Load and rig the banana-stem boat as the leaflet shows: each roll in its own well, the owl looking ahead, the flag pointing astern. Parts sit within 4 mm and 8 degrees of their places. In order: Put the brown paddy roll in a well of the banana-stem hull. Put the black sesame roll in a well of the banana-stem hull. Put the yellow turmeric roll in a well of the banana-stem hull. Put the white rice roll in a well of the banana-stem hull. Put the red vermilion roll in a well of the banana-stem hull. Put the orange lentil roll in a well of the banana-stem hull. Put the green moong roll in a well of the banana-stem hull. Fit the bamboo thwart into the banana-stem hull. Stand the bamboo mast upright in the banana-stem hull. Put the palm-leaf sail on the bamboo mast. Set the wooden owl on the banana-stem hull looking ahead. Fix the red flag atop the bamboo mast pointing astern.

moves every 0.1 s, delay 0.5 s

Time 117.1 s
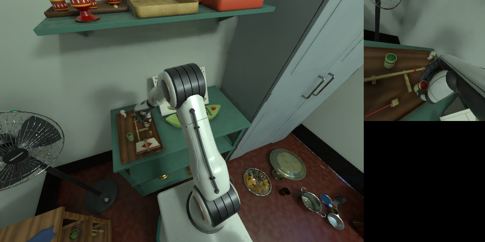C549 R438683404500600499410501544028t522541677i534588678m509591678r486557593l470556584e504554323

R500478500r500501496l500501497
R500471500t500508498i500496499r500501496l500501497
R503468500r500501496l500501497
R506464501t500508498m500496498r500501496l500501497
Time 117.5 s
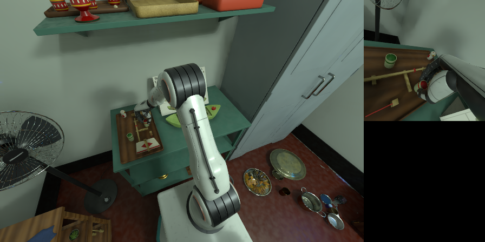C549 R438682404500600499410501544027t522542677i534588678m509590678r486557588l470557578e504553323

R515470504500501500500t500509498i499495499m500495498r499501497
R529484508500502500500r499502498
R540495511499502500500
R544499514499502500500r500502499
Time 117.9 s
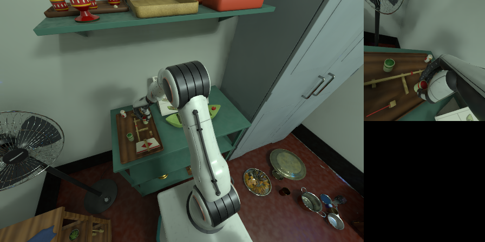C549 R438671404500600499410500544026t522542677i534588678m509591678r486558583l470558574e507549318

R545501513499502499500
R545501513500502499500
R545500512500502500500
R546499512500503500500
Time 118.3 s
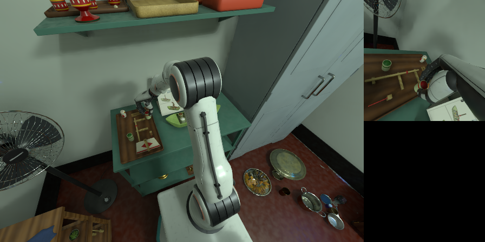C549 R449663408500600500411500546026t521542677i534588678m509590678r486560580l469559572e512546315

R546499512500503499500
R545498511500502499500
R544499512499502499500
R543499513499502499500
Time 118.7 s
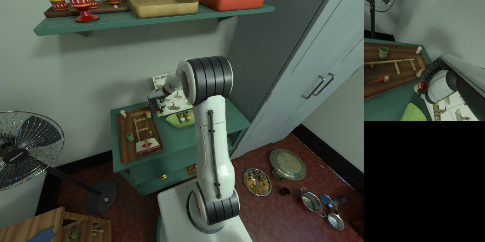C549 R467663413499600499413500549026t521542677i534588678m509590678r486561579l469559572e519546317

R543499513500502499500
R543498512500503499500
R543498512
R542499512500502500500
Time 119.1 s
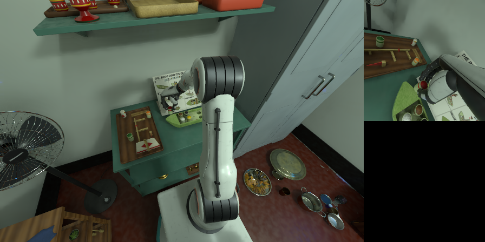C549 R485663418499600500414500551026t521542677i534588678m509590678r486561579l469559572e524546318

R543499511500503500500
R544500510500503499500
R544499511
R542500511500502499500
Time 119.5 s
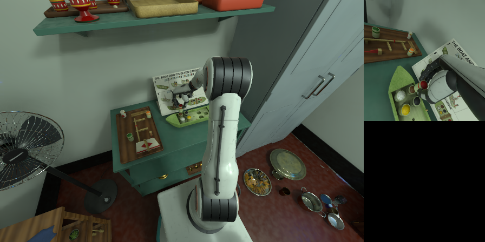C549 R505663424500600499416501555026t521542677i534587678m509590678r486561579l469559572e532548322

R536504510
R525512506
R514518503500501499500
R505522501
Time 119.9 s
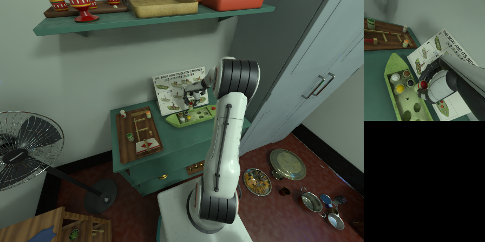C549 R522663429500600499418500557026t521542677i534587678m509590678r486561579l469559572e537551325

R500520500
R499518499501500500500
R499514499
R500510499
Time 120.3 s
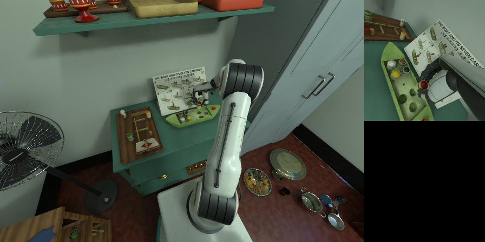C549 R535667433500600498419501559026t521542677i534587678m509590678r486561579l469559572e543555329

R499505499
hold
hold
hold
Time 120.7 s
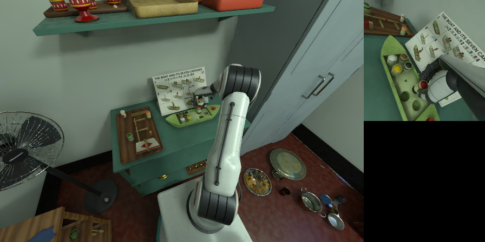C549 R536675433500600499419501559026t521542677i534587678m509590678r486561579l469559572e545559333

R500500499
R500501498
R500502498
R500502499
R500503499
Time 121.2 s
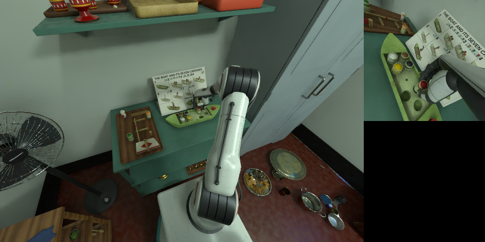C549 R536678433500600499419501559026t521542677i534587678m509590678r486561579l469559572e545560334

R500503499
R500502499
R500502499
R500502499
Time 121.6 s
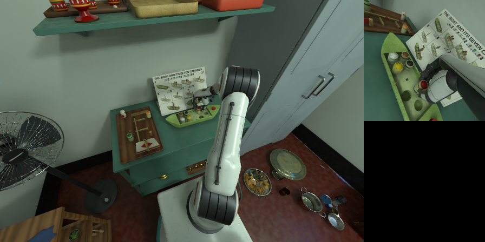C549 R536679433500600499419501559026t521542677i534587678m509590678r486561579l469559572e545560334

R500502499
hold
hold
hold
